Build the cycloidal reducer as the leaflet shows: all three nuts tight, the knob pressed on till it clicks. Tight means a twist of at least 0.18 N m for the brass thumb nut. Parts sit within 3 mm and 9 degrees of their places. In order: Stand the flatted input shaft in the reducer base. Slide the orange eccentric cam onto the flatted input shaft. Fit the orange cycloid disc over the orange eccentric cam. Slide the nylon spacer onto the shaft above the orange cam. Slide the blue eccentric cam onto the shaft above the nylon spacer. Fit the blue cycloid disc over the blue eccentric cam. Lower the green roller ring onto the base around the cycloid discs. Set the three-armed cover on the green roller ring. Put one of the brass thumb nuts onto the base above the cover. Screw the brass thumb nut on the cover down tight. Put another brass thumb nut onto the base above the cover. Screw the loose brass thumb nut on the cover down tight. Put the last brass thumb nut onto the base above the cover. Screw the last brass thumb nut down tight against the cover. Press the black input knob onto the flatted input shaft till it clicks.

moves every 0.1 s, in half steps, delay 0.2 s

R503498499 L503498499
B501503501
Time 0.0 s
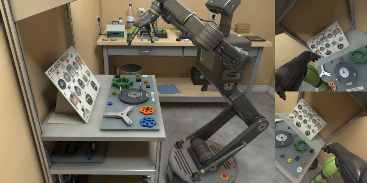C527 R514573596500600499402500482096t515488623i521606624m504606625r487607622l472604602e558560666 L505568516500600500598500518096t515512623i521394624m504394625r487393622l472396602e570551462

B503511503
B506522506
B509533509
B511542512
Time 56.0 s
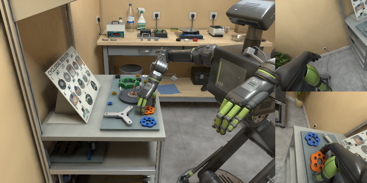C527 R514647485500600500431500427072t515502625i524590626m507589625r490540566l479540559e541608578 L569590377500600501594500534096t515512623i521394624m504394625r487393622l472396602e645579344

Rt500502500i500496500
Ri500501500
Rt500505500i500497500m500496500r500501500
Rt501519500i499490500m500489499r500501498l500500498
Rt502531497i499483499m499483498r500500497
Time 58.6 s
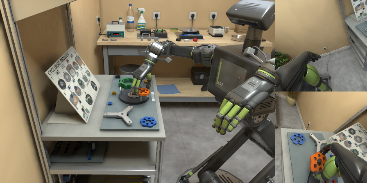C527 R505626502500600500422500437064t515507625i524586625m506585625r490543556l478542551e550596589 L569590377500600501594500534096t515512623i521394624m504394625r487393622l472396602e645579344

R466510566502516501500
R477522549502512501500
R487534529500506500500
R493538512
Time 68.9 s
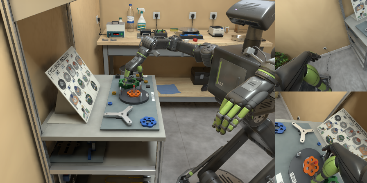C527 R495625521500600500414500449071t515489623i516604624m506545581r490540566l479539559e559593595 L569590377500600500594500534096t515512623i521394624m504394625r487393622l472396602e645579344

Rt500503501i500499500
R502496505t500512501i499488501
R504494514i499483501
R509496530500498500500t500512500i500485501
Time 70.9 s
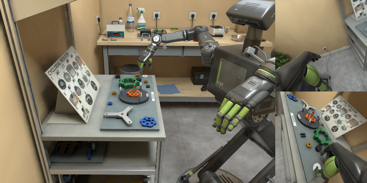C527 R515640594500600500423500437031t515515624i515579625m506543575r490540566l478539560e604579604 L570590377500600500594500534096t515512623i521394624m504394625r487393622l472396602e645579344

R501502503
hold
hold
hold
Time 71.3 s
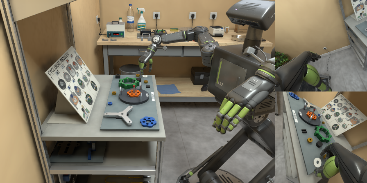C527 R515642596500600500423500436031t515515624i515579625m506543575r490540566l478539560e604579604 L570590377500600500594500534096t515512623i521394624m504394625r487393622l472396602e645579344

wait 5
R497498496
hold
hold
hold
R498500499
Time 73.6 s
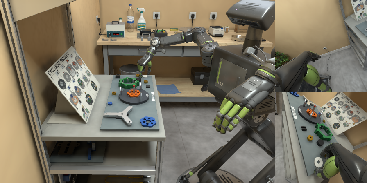C527 R513647597500600500423499436031t515515624i515579625m506543575r490540566l478539560e601581604 L570590377500600500594500534096t515512623i521394624m504394625r487393622l472396602e645579344

hold
hold
hold
R500498500
hold
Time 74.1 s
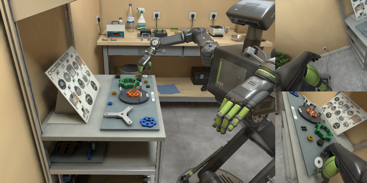C527 R513647597500600500423499436032t515515624i515579625m506543575r490540566l478539560e601581604 L570590377500600500594500534096t515512623i521394624m504394625r487393622l472396602e645579344

Rt500502500i500499500
Rt500506500i500495500
R502498501
Rt500504500i500495500
Rt500503500i500495500
Rt500503500
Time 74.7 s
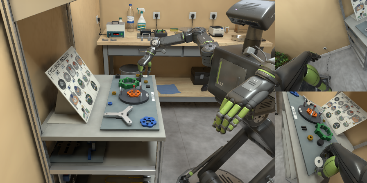C527 R514647597500600500423499436024t515520624i515574625m506543575r490540566l478539560e601581604 L570590377500600500594500534096t515512623i521394624m504394625r487393622l472396602e645579344

Rt500503500i500495500
Rt500504500i500495500
Rt500504500i500495500
Rt500499500i500499500
Rt500503499i500496499m500500499r500500499l501500499
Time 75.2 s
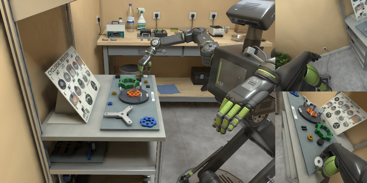C527 R514647597500600500423499436017t515524624i515569626m506543575r490540566l478539560e601581604 L570590377500600500594500534096t515512623i521394624m504394625r487393622l472396602e645579344

Rt500506499i500493498m500500497r500500497l501500497
hold
Rt500507499i501494499m500500497r500500497l500500497
Ri501494499m500500497r500500497
Rt501507499i501494499m500500497r500500497l500501498
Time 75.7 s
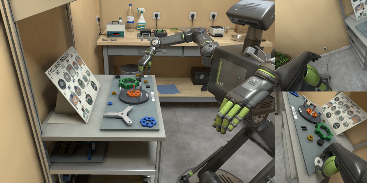C527 R514647597499600500423499436013t515526624i515566625m506543571r490540563l479539557e601581604 L570590377500600500594500534096t515512623i521394624m504394625r487393622l472396602e645579344

Rt501506499i501493499m500500497r500500497l500501498
Rt501507498i501493498m500500497l501501498
Rt501508498i501492498m500500497r500501498l500501498
Rm500500497r500501498l500501498
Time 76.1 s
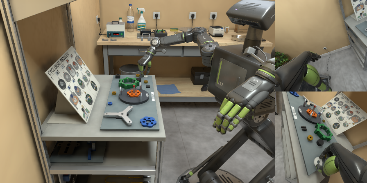C527 R514647597499600500423499436009t515529624i516563625m506543567r490540560l479540554e602581604 L570590377500600500594500534096t515512623i521394624m504394625r487393622l472396602e645579344

Rr500501498l500501498
Rm500501498r500501498
hold
R499500497
R498492495m500501499r499501499l500500499
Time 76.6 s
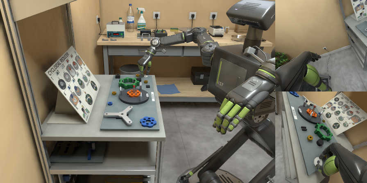C527 R514647597499600500423499436010t515529624i516563625m506544564r490542557l478542552e602581604 L570590377500600500594500534096t515512623i521394624m504394625r487393622l472396602e645579344

R496480482
R492470464502504501500
R486464441
R480462422500504500500
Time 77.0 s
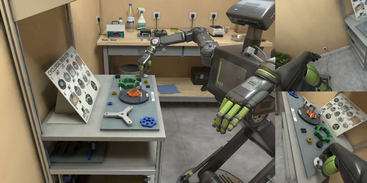C527 R513643593499600500422500437010t515529624i516563625m506545563r490542556l478542551e602579604 L570590377500600500594500534096t515512623i521394624m504394625r487393622l472396602e645579344

R477464411500506500500
R477468406500508500500
R476470404500508500500
R476470404499506502500
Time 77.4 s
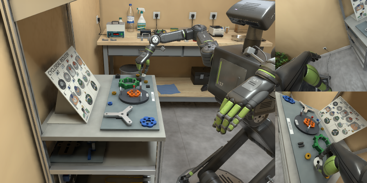C527 R508636574500600500420500440010t515529624i516563625m506545563r490543556l478542551e599576604 L570590377500600500594500534096t515512623i521394624m504394625r487393622l472396602e645579344

R476470404499506502500
R476470404500508500500
R476474404498508499500
R476476404497506501500
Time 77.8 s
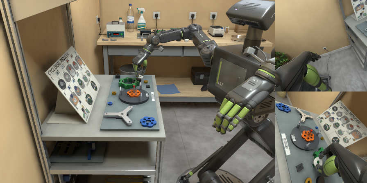C527 R503629553499600501417500444010t515529624i516563625m506545563r490543556l478542551e588577603 L570590377500600500594500534096t515512623i521394624m504394625r487393622l472396602e645579344

R476480404499506502500
R478484405500508500500
R480490417500506500500
R483496433499504502500
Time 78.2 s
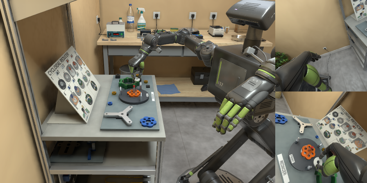C527 R498625532499600500414499448010t515529624i516563625m506545563r490543556l478542551e570587600 L570590377500600500594500534096t515512623i521394624m504394625r487393622l472396602e645579344

R488502453499504502500
R495506475
R498504490
R502502496
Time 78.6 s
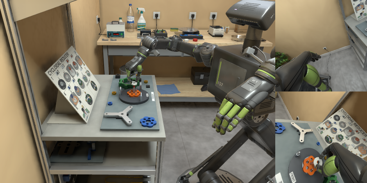C527 R495625521499600500413499451010t515529624i516563625m506545563r490543556l478542551e559594595 L569590377500600500594500534096t515512623i521394624m504394625r487393622l472396602e645579344

hold
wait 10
R502498501
R503498504
hold
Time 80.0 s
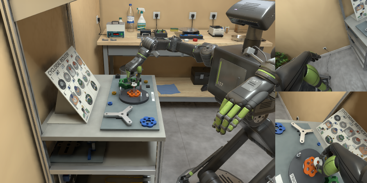C527 R495626521499600499413499451010t515529624i516563625m506545563r490543556l478542551e559594595 L569590377500600500594500534096t515512623i521394624m504394625r487393622l472396602e645579344

hold
hold
R501502498
R500504500
R500506500
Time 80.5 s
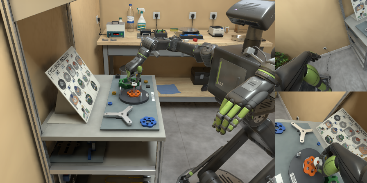C527 R495626521499600499413499451010t515529624i516563625m506545563r490543556l478542551e559594595 L570590377500600500594500534096t515512623i521394624m504394625r487393622l472396602e645579344

R501506503
R502506501
R500506500
R500504500
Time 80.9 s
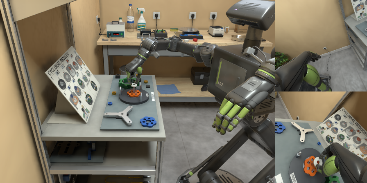C527 R495627521499600499413499451010t515529624i516563625m506545563r490543556l478542551e560594595 L569590377500600500594500534096t515512623i521394624m504394625r487393622l472396602e645579344

R502504501t501510498i501491498
R502502501t500504499
hold
hold
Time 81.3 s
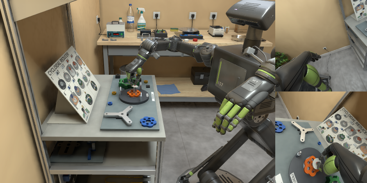C527 R495629521499600499413499451000t516538622i516558624m506545563r490543556l478542551e560594595 L569590377500600501594500534096t515512623i521394624m504394625r487393622l472396602e645579344

hold
R502498501
hold
hold
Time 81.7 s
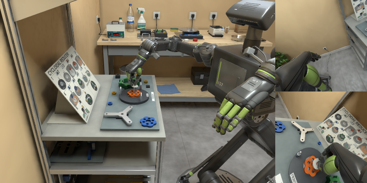C527 R495629521499600499413499451000t516539621i516557624m507545563r490543556l478542551e560594595 L569590377500600501594500534096t515512623i521394624m504394625r487393622l472396602e645579344

hold
R502490501t500499501
R502480501t499492502i499504500m500500502r500499502l500499501
R500464500t499482503i499516502m500499505r500499504l501498506
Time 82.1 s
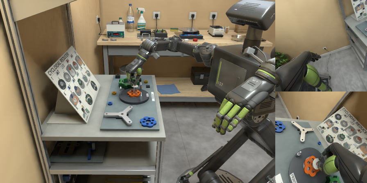C527 R495628521499600499413499451000t516539621i516557624m507545563r490543556l478542551e560594595 L569590377500600501594500534096t515512623i521394624m504394625r487393622l472396602e645579344

R500450500t499478502i498523502m500499510r500499506l501498505
R501446498i499517501m500499508r500499504
R501448498m500500506r500500502l500500502
R500460500t500497500r500500502
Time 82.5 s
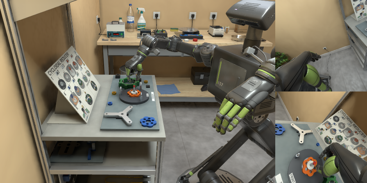C527 R495620521499600499413498451025t515520624i515575625m507544570r490541561l479539556e558594594 L570590377500600500594500534096t515512623i521394624m504394625r487393622l472396602e645579344

R500474500r500500502l500500502
R500488500r500500502
Rr500500502l501500502
hold
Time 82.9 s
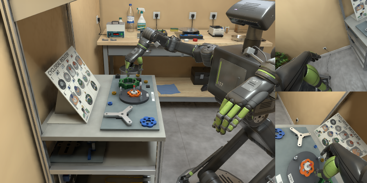C527 R495613521499600499413499451032t515514624i515579625m507544574r490541564l478539558e555594592 L569590377500600500594500534096t515512623i521394624m504394625r487393622l472396602e645579344

R502498501
Rr500499501
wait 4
R500510500
R500522500
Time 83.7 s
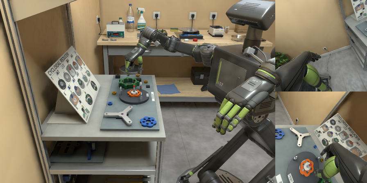C527 R495613521499600499413499451032t515514624i515579625m507544574r490540566l479539559e555594592 L569590377500600500594500534096t515512623i521394624m504394625r487393622l472396602e645579344

R500538500
R500554500501500498500
R500566500
R500568500
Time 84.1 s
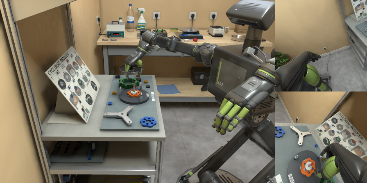C527 R495621521499600500413499451032t515514624i515579625m507544574r490540566l479539559e558594594 L570590377500600501594500534096t515512623i521394624m504394625r487393622l472396602e645579344

R500560500
R502548501
R502532501
R500518500
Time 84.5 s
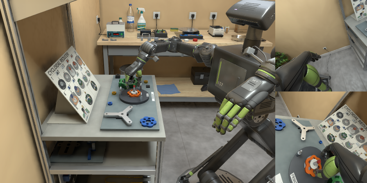C527 R495635521500600500413500451032t515514624i515579625m507544574r490540566l479539559e560595595 L569590377500600501594500534096t515512623i521394624m504394625r487393622l472396602e645579344

R500508500500500500500
hold
hold
hold
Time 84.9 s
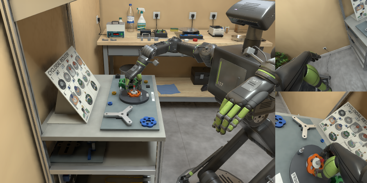C527 R495637521500600500413500450032t515514624i515579625m507544574r490540566l479539559e560595595 L570590377500600500594500534096t515512623i521394624m504394625r487393622l472396602e645579344

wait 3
R501490498
R501478498
R500462500
R500446500
R500430500
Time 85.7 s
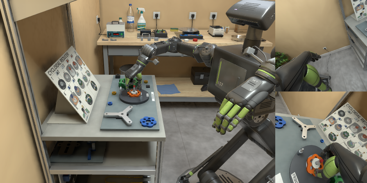C527 R495634521500600500413500451032t515514624i515579625m507544574r490540566l479539559e560595595 L569590377500600500594500534096t515512623i521394624m504394625r487393622l472396602e645579344

R500418500
R500416500
R501424498
R501444498
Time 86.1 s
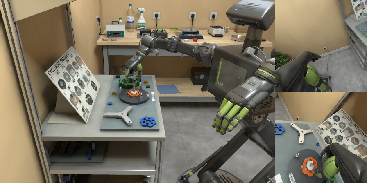C527 R495618521500600500413499451032t515514624i515579625m507544574r490540566l479539559e556595593 L570590377500600500594500534096t515512623i521394624m504394625r487393622l472396602e645579344

R500464500
R500482500
R502494501
hold
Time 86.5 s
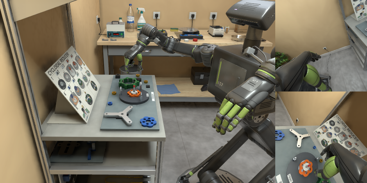C527 R495608521500600500413500450032t515514624i515579625m507544574r490540566l479539559e552595590 L569590377500600500594500534096t515512623i521394624m504394625r487393622l472396602e645579344

hold
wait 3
R503490508500504500500
R505478516500508500500
R508462531500514500500
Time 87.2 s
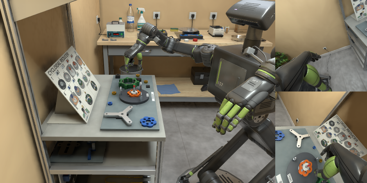C527 R495607522500600500413500451032t515514624i515579625m507544574r490540566l479539559e553594590 L569590377500600501594500534096t515512623i521394624m504394625r487393622l472396602e645579344

R513448545500520500500
R518434557500526500500
R518428564500528500500
R518432561500526500500
